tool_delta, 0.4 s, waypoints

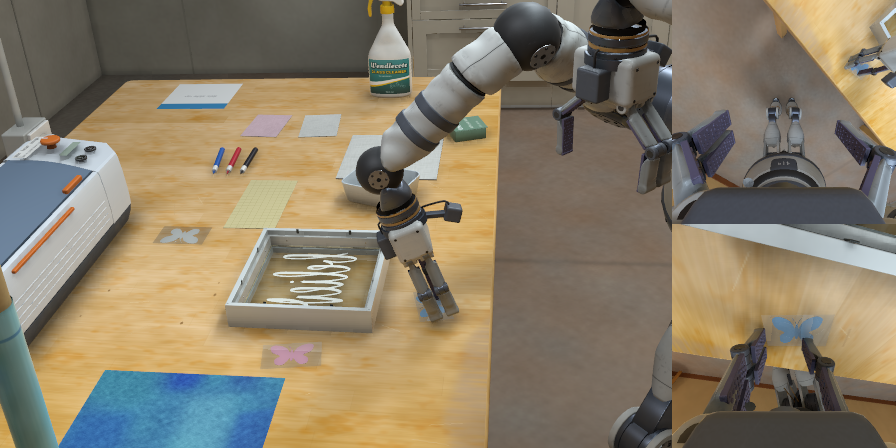R 101 749 1099, 34 94 -5, 0 6 100, 46. L 289 465 930, 0 100 0, -57 0 82, 120. Camera 773, -4 48 87, 100 8 0

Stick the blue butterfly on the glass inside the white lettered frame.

R501494502500500500499 L500500500
